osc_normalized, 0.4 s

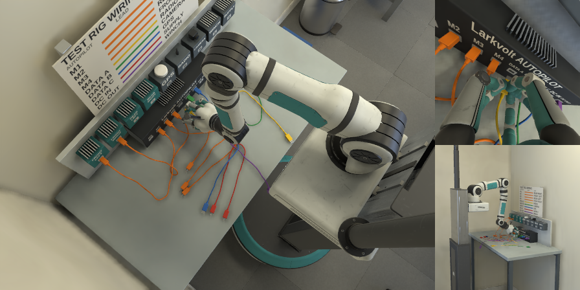R 561 78 905, 81 -2 -59, -20 -95 -25, 8, tips 0 -11 139, 6 -3 137, 7 8 139, -2 14 141, -12 -11 141. Base. Camera 192 420 2126, 16 -24 -96, -79 -61 2

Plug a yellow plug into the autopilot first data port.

[0.012, -0.004, 0.000, 0.000, 0.000, 0.000, 1.00, 0.000, 0.000, 0.000, 0.000, 0.000, 0.000, 0.000, 0.000, 0.000, 0.000, 0.000, 0.000, 0.000, 0.000, 0.000, 0.000, 0.000, 0.000]
